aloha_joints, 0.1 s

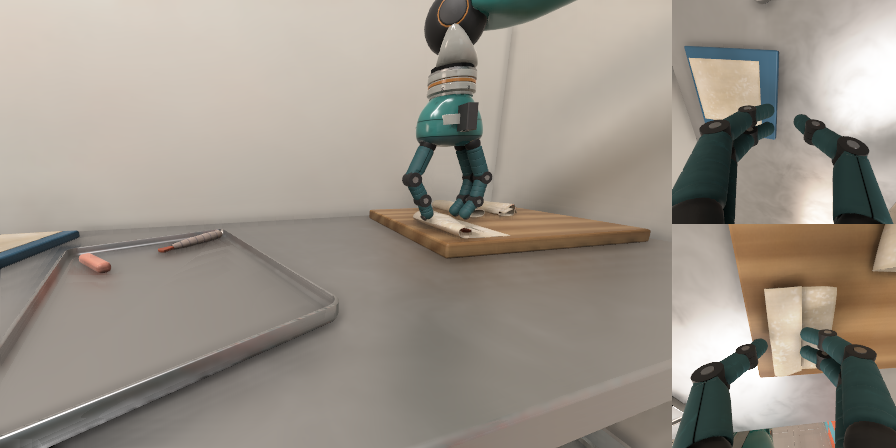R joints 139 83 -114 107 108 -75 141, 496 -295 901, 0 -3 -100, -10 -99 3, 36, tips 0 -27 145, 12 26 147, -12 26 147. L joints 116 92 -79 113 97 -81 48, 507 308 936, 19 0 -98, -98 1 -19, 21, tips 0 20 145, 12 -19 146, -12 -18 147. Torso joints 380. Base. Head -18 12. Camera 184 -29 957, 93 -30 -21, -31 -95 0
[2.018, 1.608, -1.377, 1.979, 1.691, -1.416, 0.830, 0.17, 0.000, 0.020, 0.145, 0.012, -0.019, 0.146, -0.012, -0.018, 0.147, 2.426, 1.446, -1.990, 1.870, 1.881, -1.312, 2.457, 0.29, 0.000, -0.027, 0.145, 0.012, 0.026, 0.147, -0.012, 0.026, 0.147, 0.380, 0.000, 0.000, 0.000, -0.313, 0.209]

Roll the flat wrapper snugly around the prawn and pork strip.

[2.017, 1.608, -1.377, 1.979, 1.692, -1.416, 0.829, 0.17, 0.000, 0.020, 0.145, 0.012, -0.019, 0.146, -0.012, -0.018, 0.146, 2.422, 1.442, -1.989, 1.870, 1.879, -1.307, 2.459, 0.29, 0.000, -0.027, 0.145, 0.012, 0.026, 0.147, -0.012, 0.026, 0.147, 0.380, 0.000, 0.000, 0.000, -0.312, 0.209]
